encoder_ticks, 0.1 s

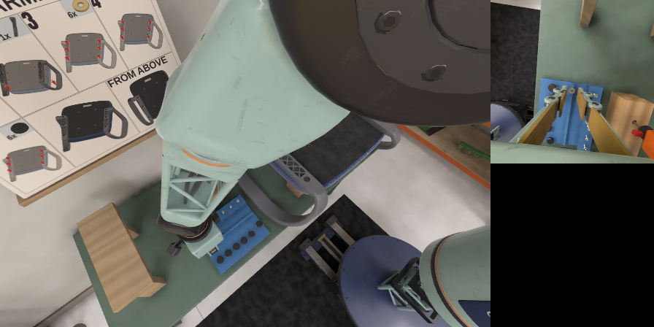R joints 49 62 98 0 20 131, 550 -604 61, 0 0 -100, -1 -100 0, 28. Torso joints 155. Base. Camera 544 -409 841, -31 -39 -87, -78 63 -1
2609,2756,3163,2050,2273,3537,28,155,0,0,2048

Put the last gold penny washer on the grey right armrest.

2610,2765,3160,2053,2266,3534,28,155,0,0,2048
